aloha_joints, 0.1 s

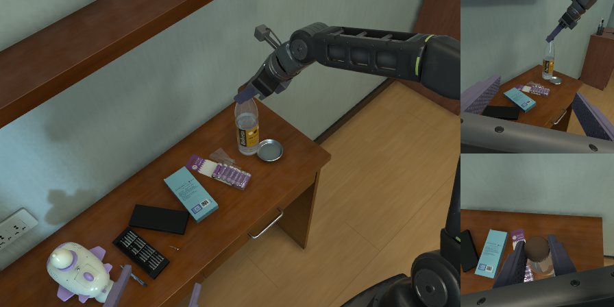R joints 24 15 20 96 -13 34 158, 647 -262 1032, 58 20 -79, 32 -95 0, 32. L joints -32 -46 -48 147 27 38 76, 384 165 1094, 60 -75 -29, -80 -57 -19, 110. Torso joints 518. Camera 118 169 1755, 47 -32 -82, -66 -75 -9
[-0.551, -0.806, -0.837, 2.559, 0.467, 0.658, 1.318, 1.00, 0.411, 0.267, 0.355, 1.683, -0.223, 0.591, 2.755, 0.29, 0.518]

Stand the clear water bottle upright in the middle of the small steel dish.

[-0.549, -0.807, -0.835, 2.560, 0.466, 0.657, 1.319, 1.00, 0.482, 0.208, 0.343, 1.736, -0.156, 0.578, 2.683, 0.00, 0.518]
